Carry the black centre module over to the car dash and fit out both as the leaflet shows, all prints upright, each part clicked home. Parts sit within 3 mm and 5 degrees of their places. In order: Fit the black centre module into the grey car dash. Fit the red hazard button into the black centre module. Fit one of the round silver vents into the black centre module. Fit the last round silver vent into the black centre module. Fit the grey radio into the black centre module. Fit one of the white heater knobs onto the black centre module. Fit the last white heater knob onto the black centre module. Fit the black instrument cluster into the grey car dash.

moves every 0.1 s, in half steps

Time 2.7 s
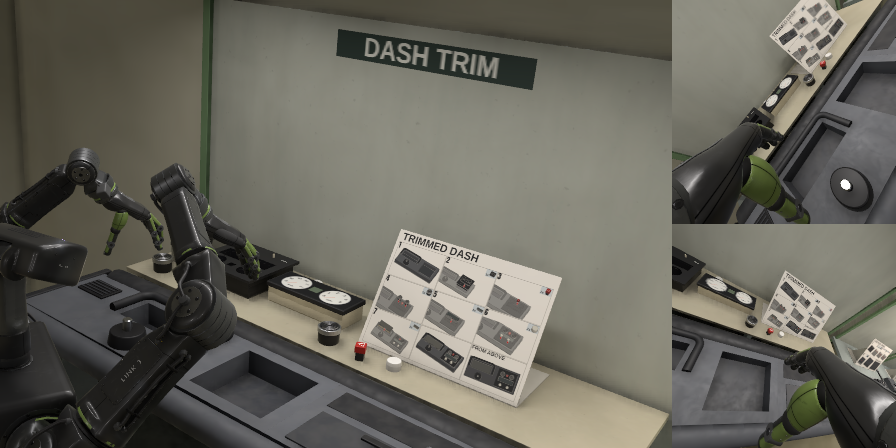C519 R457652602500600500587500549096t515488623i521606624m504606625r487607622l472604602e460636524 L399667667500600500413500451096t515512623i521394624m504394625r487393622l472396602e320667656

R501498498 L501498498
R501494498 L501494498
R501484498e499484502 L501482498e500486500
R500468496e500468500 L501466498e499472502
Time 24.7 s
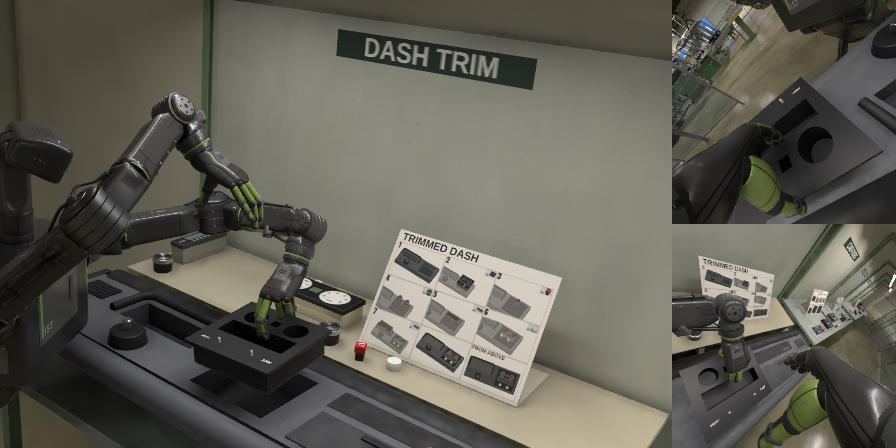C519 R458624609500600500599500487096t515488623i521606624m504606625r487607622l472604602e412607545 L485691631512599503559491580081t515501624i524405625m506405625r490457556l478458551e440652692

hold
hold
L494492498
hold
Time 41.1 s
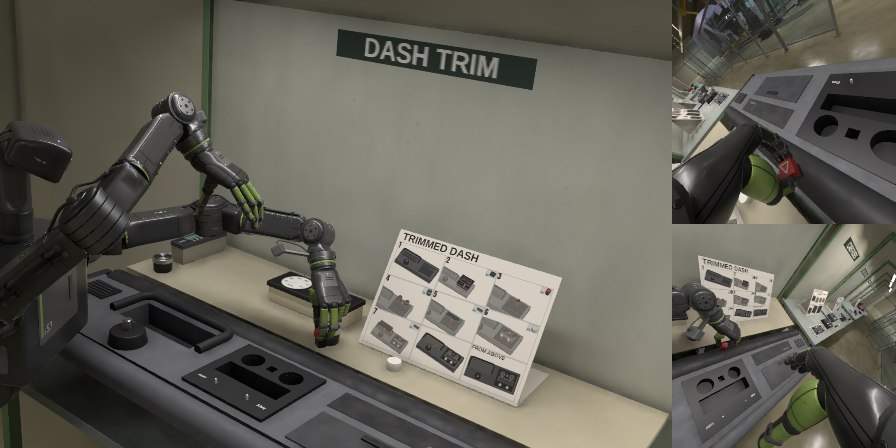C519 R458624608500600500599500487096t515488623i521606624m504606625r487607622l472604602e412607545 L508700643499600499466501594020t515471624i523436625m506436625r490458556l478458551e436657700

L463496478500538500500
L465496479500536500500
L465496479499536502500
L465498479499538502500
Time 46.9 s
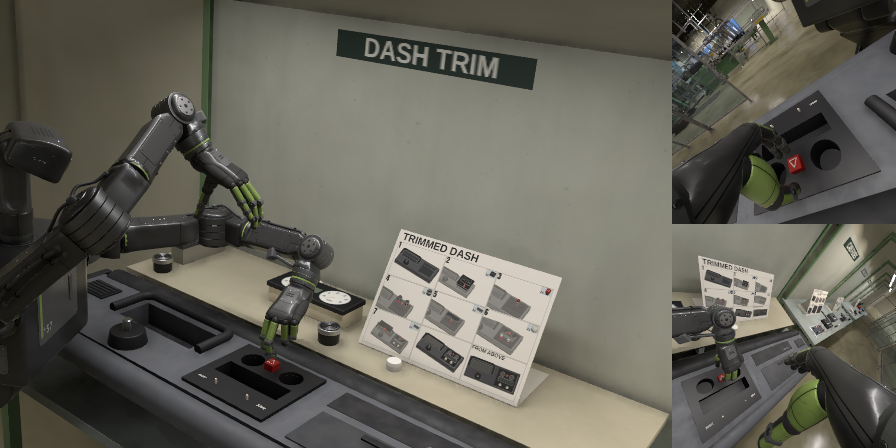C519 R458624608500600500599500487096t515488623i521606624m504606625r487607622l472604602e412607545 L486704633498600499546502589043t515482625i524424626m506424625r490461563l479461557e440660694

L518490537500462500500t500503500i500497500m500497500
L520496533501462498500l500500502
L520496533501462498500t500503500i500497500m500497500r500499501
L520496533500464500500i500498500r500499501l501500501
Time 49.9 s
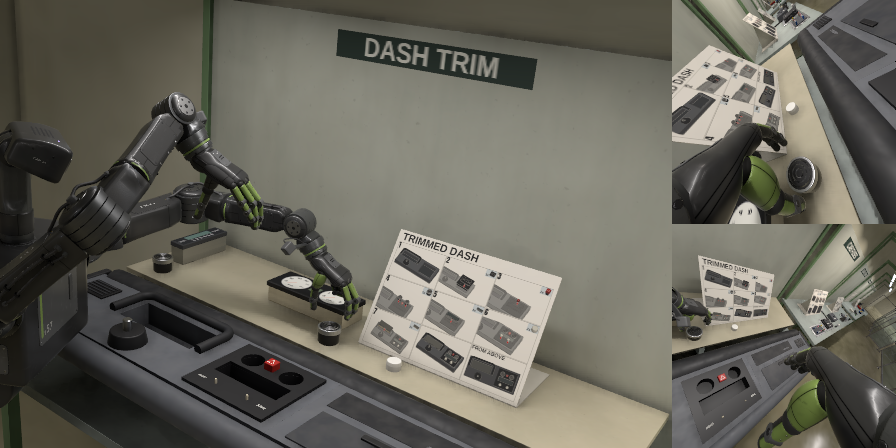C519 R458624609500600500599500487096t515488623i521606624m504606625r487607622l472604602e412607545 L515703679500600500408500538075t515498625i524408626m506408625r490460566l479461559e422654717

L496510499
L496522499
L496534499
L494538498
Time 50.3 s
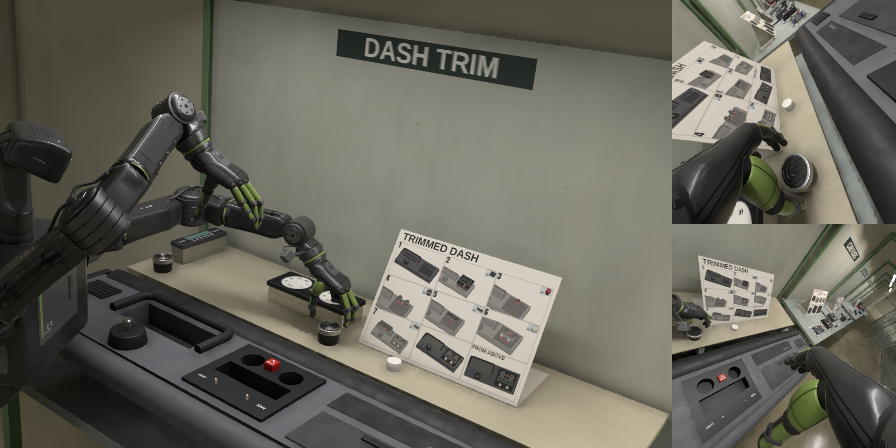C519 R458624609500600500599500487096t515488623i521606624m504606625r487607622l472604602e412607545 L514709679500600500408500539075t515498625i524408626m506408625r490460566l479461559e422656717

L496530499
L498518499
L499508497
hold
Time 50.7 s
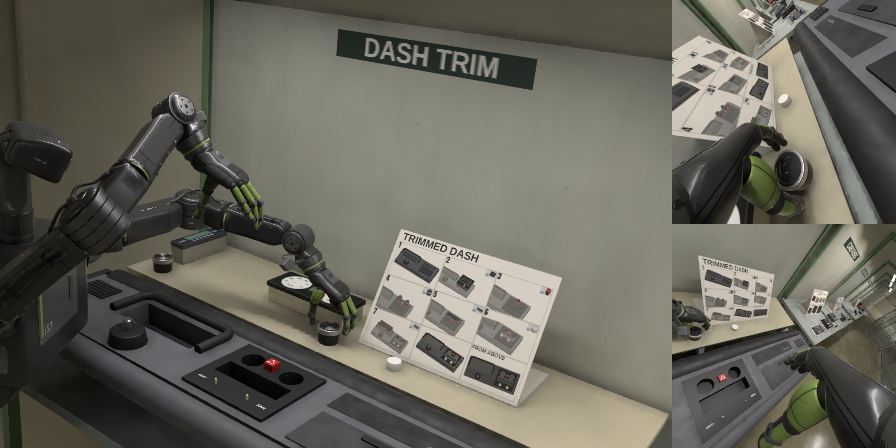C519 R458624609500600500599500487096t515488623i521606624m504606625r487607622l472604602e412607545 L515714679500600500408500538075t515498625i524408626m506408625r490460566l479461559e422658717

hold
Lt500495500i500505500m500506500
Lt500489500i500511500m500512500
Lt500489500i500511500m500512500
Lt500490500i500511500m500512500
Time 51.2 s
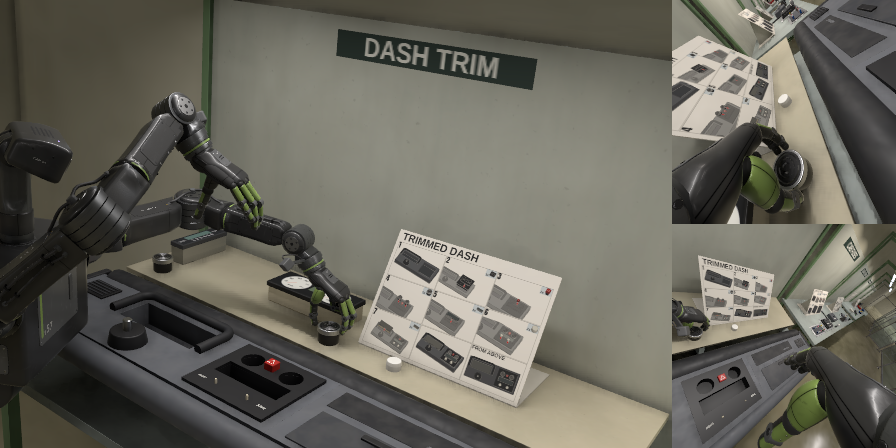C519 R458624609500600500599500487096t515488623i521606624m504606625r487607622l472604602e412607545 L514714679500600500408500538056t515489625i524418626m506418625r490460566l479461559e422658717

Lt500496500i500510500m500505500
Lt500491499i500503499m500503499r500500499
Lt501478497i499506499m500507498r500500497l500500498
Lt503468494i498511498m499512497
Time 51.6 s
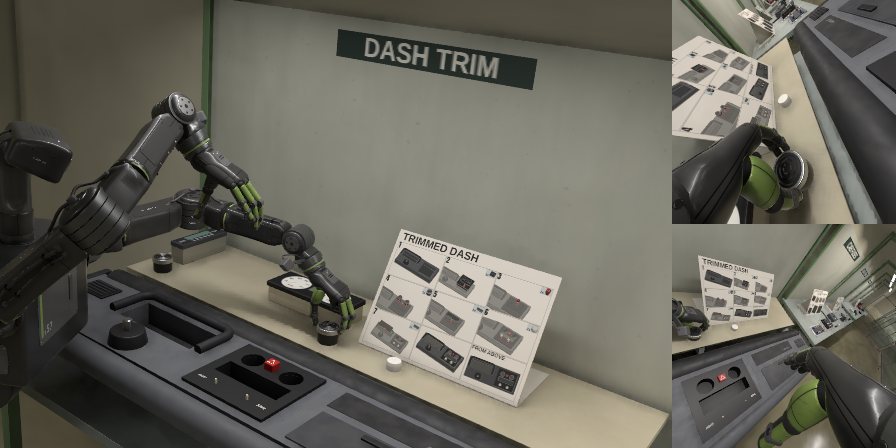C519 R458624609500600500599500487096t515488623i521606624m504606625r487607622l472604602e412607545 L514714679500600500408500538053t515489625i524421626m507421625r490460565l479461559e422658717

Lt503471494i498513498m499514496r500500497l501500497
Lt502469493i499517497m500517495r500500497
Ll501499498
Lm500517496r500500497l500500498
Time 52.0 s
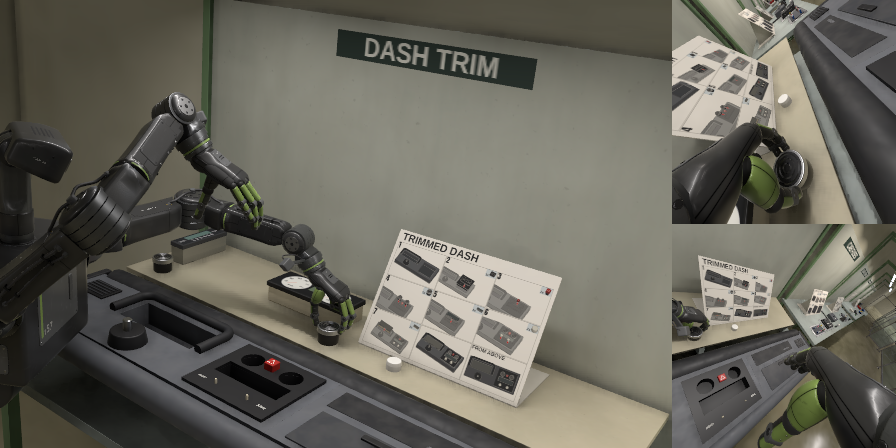C519 R458624609500600500599500487096t515488623i521606624m504606625r487607622l472604602e412607545 L514714679500600500408500538051t515487625i524420625m507421625r490460561l479461555e422658717

hold
L497492497r500499497l500500498
L498474495501498498500e501482498
L495450490501496498500e498474499
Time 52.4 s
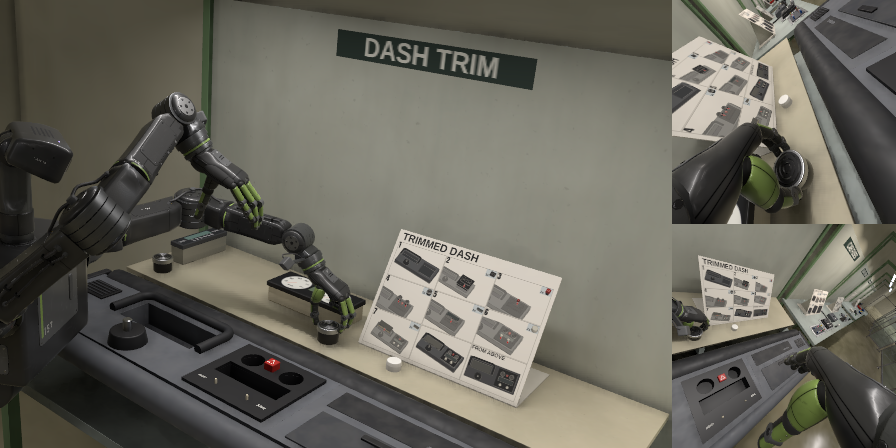C519 R459624609500600500599500487096t515488623i521606624m504606625r487607622l472604602e412608545 L515712679500600500407500538051t515487625i524421625m506421625r490460558l479460553e422657717

L487426472500490500500r500499498l500499498
L481416453500482500500
L474428426502474501500
L466454407502466501500r499498499l500499499
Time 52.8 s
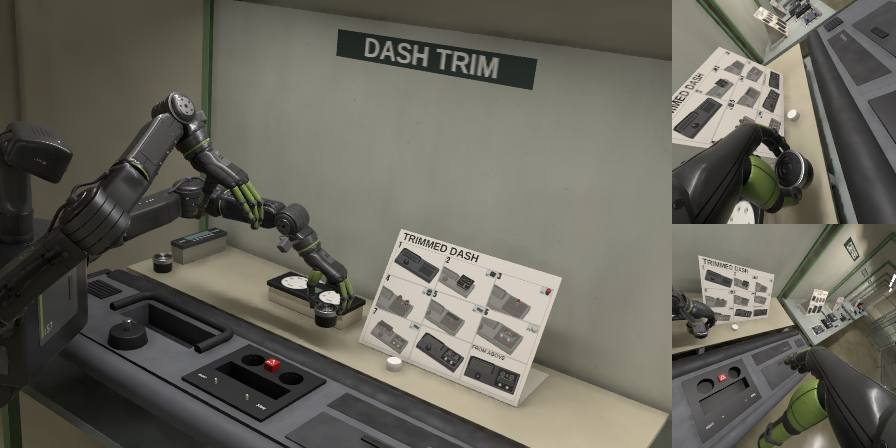C519 R458624609500600500599500487096t515488623i521606624m504606625r487607622l472604602e412608545 L511696669500600500403500526051t515487625i524421625m506421625r490459556l478459551e423649716

L465476398500462500500
L467490398500462500500e537470452
L467496398499462502500e541468441
L467498398500460500500e545472431
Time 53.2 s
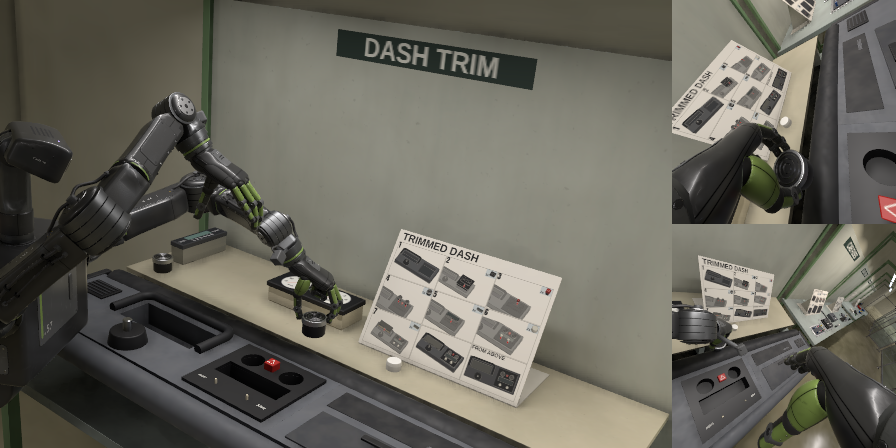C519 R459624609500600500599500487096t515488623i521606624m504606625r487607622l472604602e412607545 L504693647500600500400500498051t515487625i524421625m506421625r490457556l478459551e430643706

L462502401500460500500e546478421
L460504400500462500500e543478413
L464516408500466500500
L472530421500470500500
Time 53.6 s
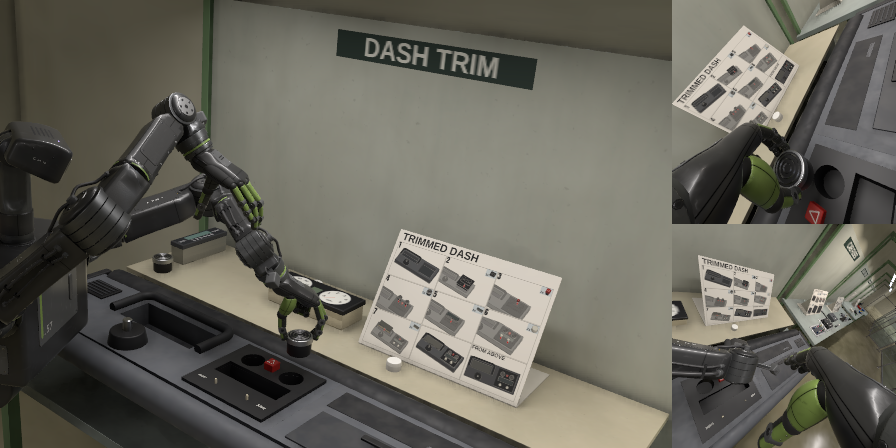C519 R458624608500600500599500487096t515488623i521606624m504606625r487607622l472604602e412607545 L497696626500600501405501470051t515487625i524421625m506421625r490457556l478459551e439639688

L483540453499480502500
L493542485
L498526499
hold
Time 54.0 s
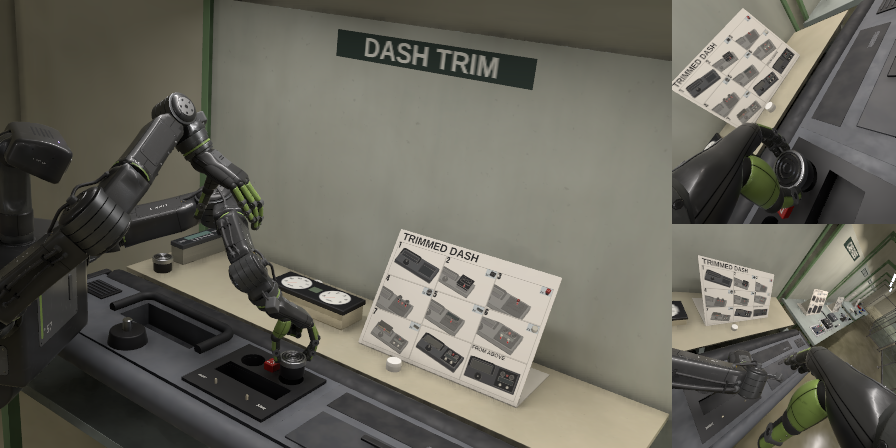C519 R459624608500600500599500487096t515488623i521606624m504606625r487607622l472604602e412607545 L495704620499600501408500461051t515487625i524421625m506421625r490457556l478459551e443642681

hold
hold
hold
hold
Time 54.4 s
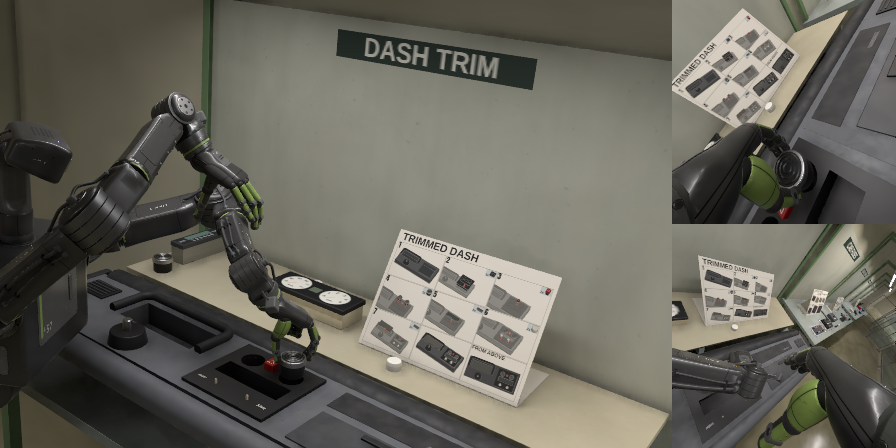C519 R458624609500600500599500487096t515488623i521606624m504606625r487607622l472604602e412607545 L495704620499600500408500461051t515487625i524421625m506421625r490457556l478459551e443642681

L498498499
hold
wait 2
L496502499501500498500
L494506498
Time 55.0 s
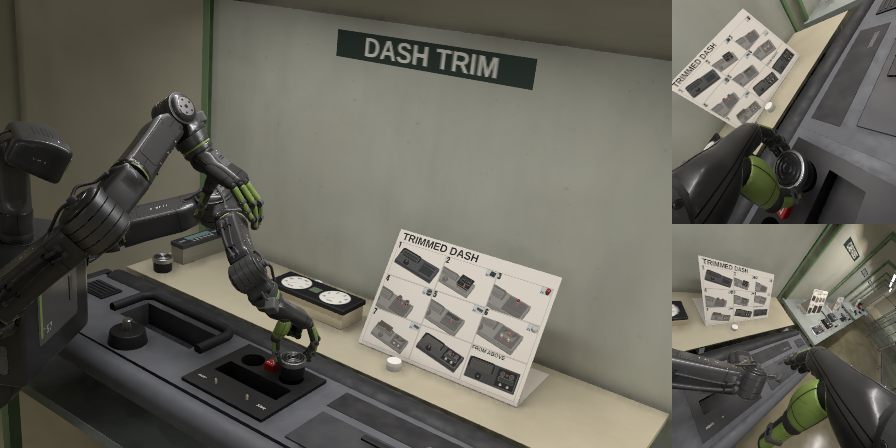C519 R458624609500600500599500487096t515488623i521606624m504606625r487607622l472604602e412607545 L495705620500600501408500461051t515487625i524421625m506421625r490457556l478459551e443642681

L494508498
L497506497
L497506497
L498508499
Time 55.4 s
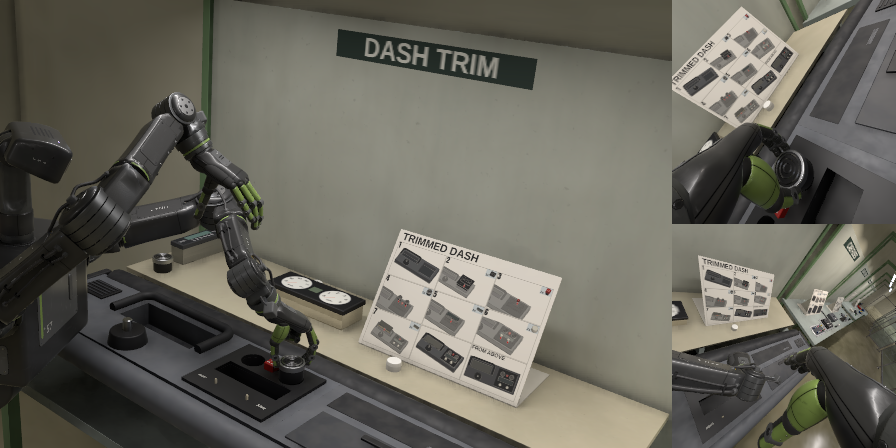C519 R458624609500600500599500487096t515488623i521606624m504606625r487607622l472604602e412607545 L494706620500600501408500461051t515487625i524421625m506421625r490457556l478459551e443644681

L498508499
L496506499
L497506497
L497508497
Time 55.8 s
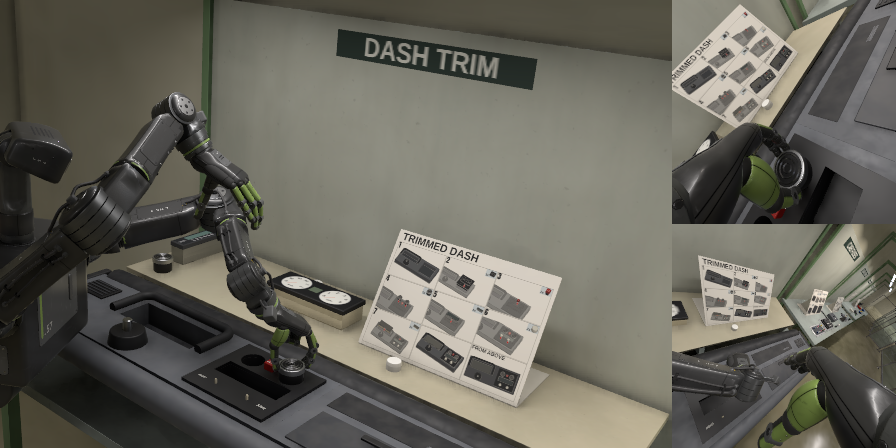C519 R458624609500600500599500487096t515488623i521606624m504606625r487607622l472604602e412607545 L494709620500600501408500461051t515487625i524421625m506421625r490457556l478459551e443645681

L497508497e501500498
L496506499e501500498
L496504499e500502500
L496506499e501502498
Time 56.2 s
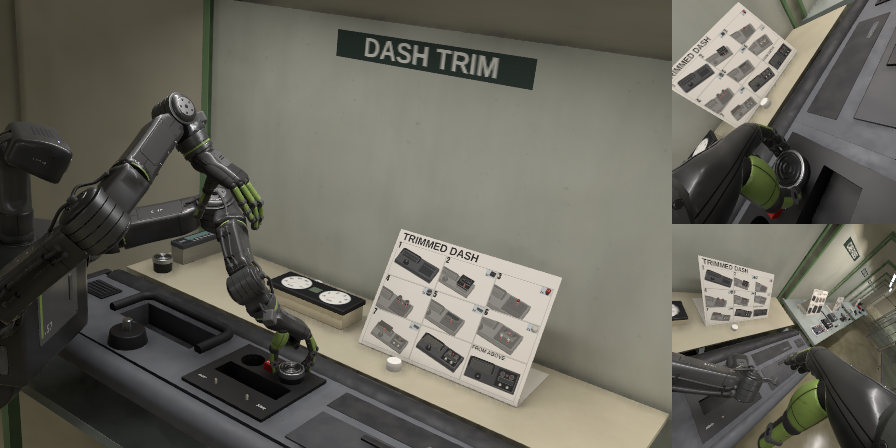C519 R459624609500600500599500487096t515488623i521606624m504606625r487607622l472604602e412607545 L494711620500600501408500461051t515487625i524421625m506421625r490457556l478459551e443645680

L497508497
L497508497
L497510497
L497508497
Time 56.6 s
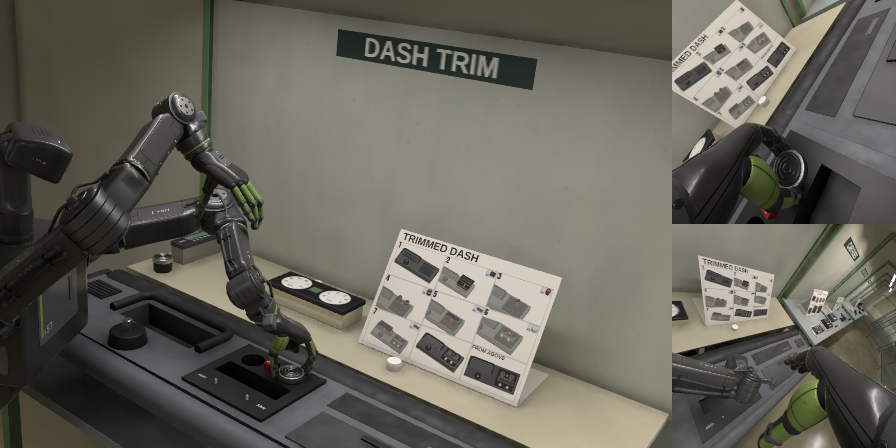C519 R459624609500600500599500487096t515488623i521606624m504606625r487607622l472604602e412607545 L494713620500600501408500461051t515487625i524421625m506421625r490457556l478459551e444646680

L497506497
L497506497
L496506499t504469493i497517498
L496508499
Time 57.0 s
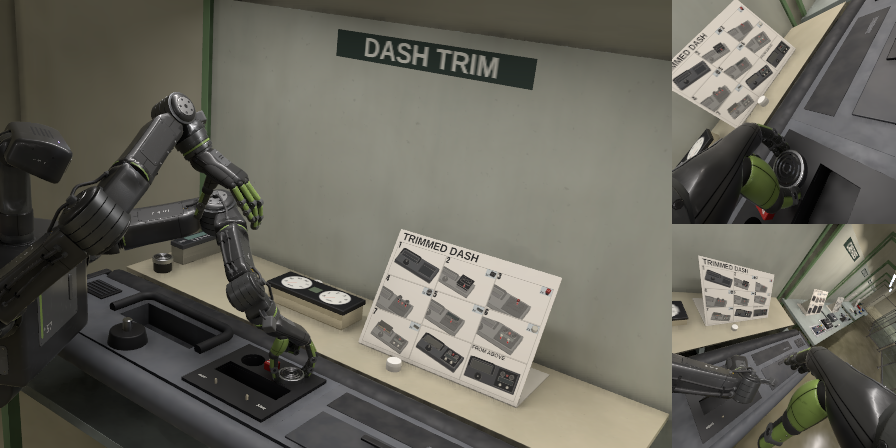C519 R458624609500600500599500487096t515488623i521606624m504606625r487607622l472604602e412607545 L494714620501600500408501461051t514486624i524420626m506421625r490457556l478459551e444647680

L496508499
L496508499500500500500
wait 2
L496504499t502483498i499510499m500510498
L496502499t500498500i500501500m500501500
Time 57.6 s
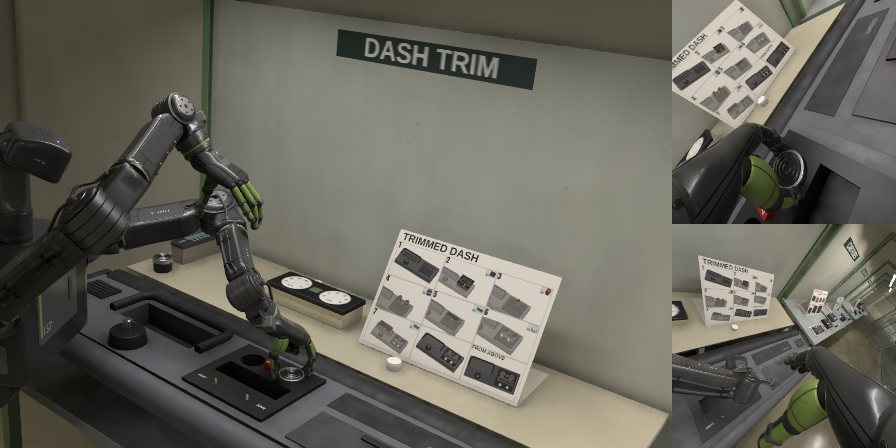C519 R458624609500600500599500487096t515488623i521606624m504606625r487607622l472604602e412608545 L494714620501600500408501462052t514487624i523420626m506420625r490457556l478459551e444647680

Lt500502500i500498500m500498500
L495500496t500504500i500496500m500496500
L495496496t501509500i500491500m500491500r500501502l500501501
L496490500t501512500i500488500m500488500r500502504l500501503
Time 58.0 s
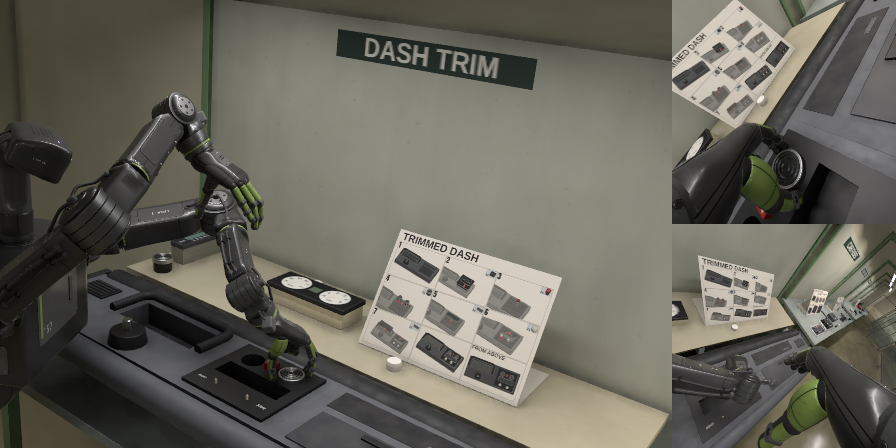C519 R459624608500600500599500487096t515488623i521606624m504606625r487607622l472604602e412608545 L494714620500600500408501462066t515494625i523412626m506413626r490458557l478459551e444647680

L491468512500502500500t501507500i500494500m500492500r500501503l501502506
L484450526500504500500t500502500m500498500r500501506
L469448555500506500500t500499500l501500502
L456460580500508500500i500499500r500501506l500500504e454478590
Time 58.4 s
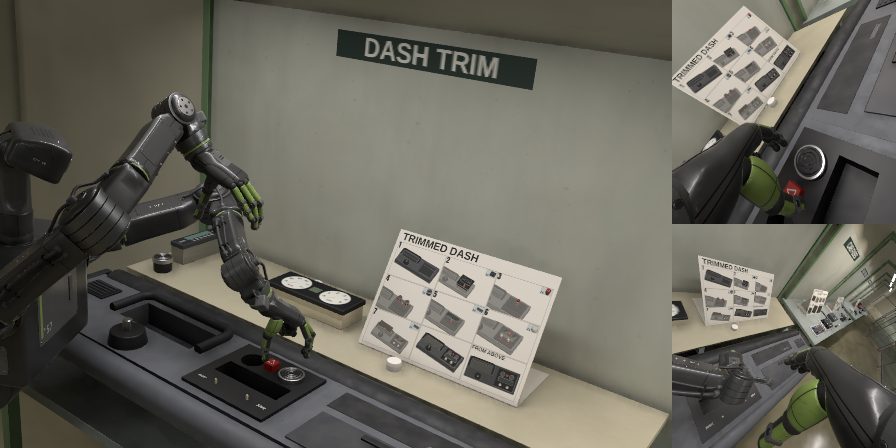C519 R458624608500600500599500487096t515488623i521606624m504606625r487607622l472604602e412607545 L489705629501600500406501465075t515498625i523409626m506408626r490459563l479460556e440643688

L448476594500510500500t500492500i500502500m500504499r500500502l500500502
L443490596500510500500t500497500i500501500m500502500r500500502l500500502
L444498594500510500500t500491500i500504500m500505500r500500499l501500499
L445500591502512501500t500504500i500499500m500498501r500500501l501500501
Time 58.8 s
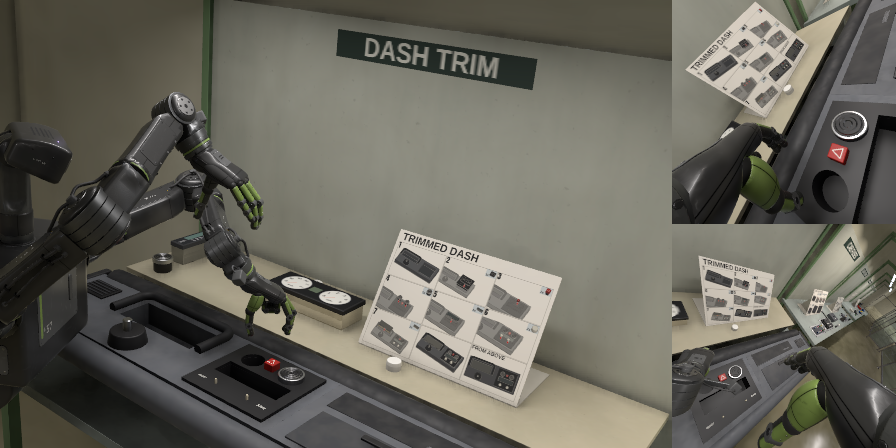C519 R458624609500600500599500487096t515488623i521606624m504606625r487607622l472604602e412608545 L479703647501600500404501471067t515493625i523410626m506411625r490460565l478461559e426644711

L446500589501512503500m500497500e410526588
L448498589499510502500e397530583
L445498591500510500500
L439498590502512501500
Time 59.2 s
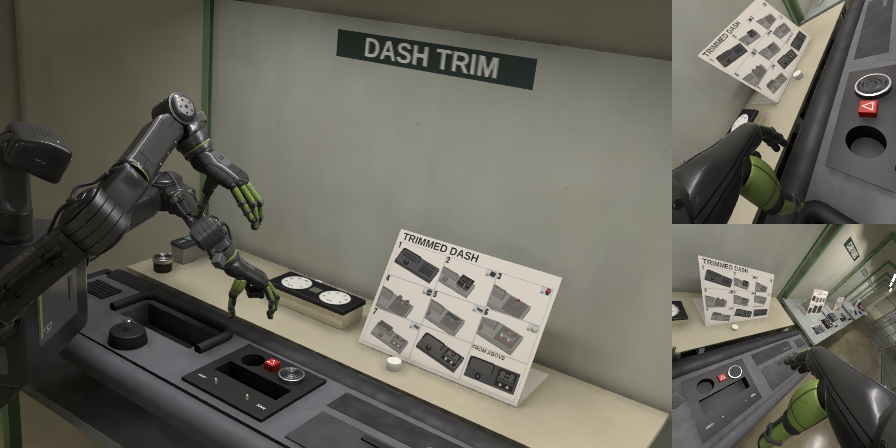C519 R458624609500600500599500487096t515488623i521606624m504606625r487607622l472604602e412608545 L466704670501600500402501481073t515497625i523409626m506409625r490460566l479461560e403651729

L439496590502512501500
L442496594500510500500t500501500
L445496593500510500500
L445498591502510501500
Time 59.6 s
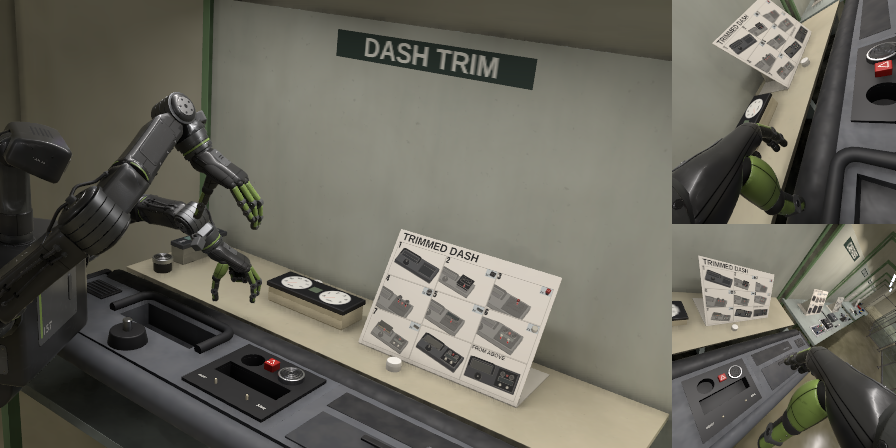C519 R458624609500600500599500487096t515488623i521606624m504606625r487607622l472604602e412608545 L453703690501600499401501489074t515498625i523409626m506408625r490460566l479461560e374667737

L446498593502510501500e385568489
L448498596499512502500e397564479
L448496596499512502500e412552474
L446496595502512501500e423542472
